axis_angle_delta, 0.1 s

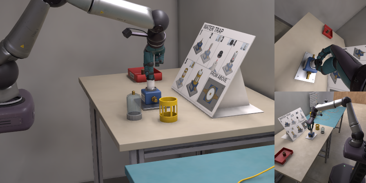R 581 1 112, -1 0 -100, 16 99 0, 20, tips 15 29 124, 24 62 125, 7 65 125, -11 43 56, -22 42 51. Base. Camera 137 -1566 494, 23 94 -26, 97 -25 -3

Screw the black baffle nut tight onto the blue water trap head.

position: 0.0 -0.1 0.0; rotation: -0.02 -0.02 -1.00 17.5; gripper: 0.5; thumb: 0.3 2.9 -1.2; index: -0.2 -1.3 -0.5; middle: -0.1 -1.7 -0.8; ring: 0.0 0.0 0.0; little: 0.1 -0.1 0.0
base: 0.0 0.0 0.0
